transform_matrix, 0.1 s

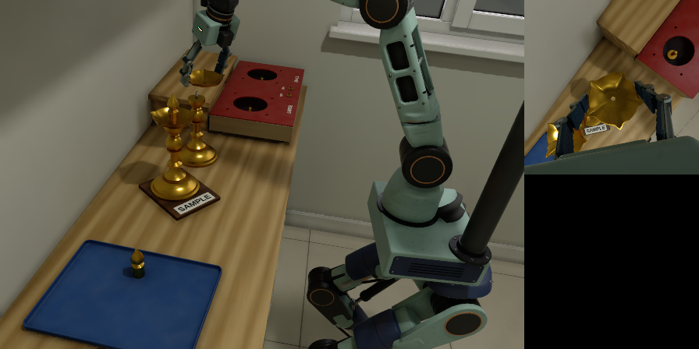R 580 -232 269, 25 -23 -94, -68 -74 0, 99. Base. Camera 390 887 739, 0 -82 -57, -99 -6 9
matrix: 0.693 -0.678 0.246 0.580 -0.638 -0.735 -0.228 -0.232 0.335 0.001 -0.942 0.269; gripper: 0.099
base: 0.000 0.000 0.000

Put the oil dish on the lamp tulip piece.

matrix: 0.692 -0.676 0.254 0.598 -0.634 -0.737 -0.233 -0.249 0.345 0.000 -0.939 0.260; gripper: 0.090
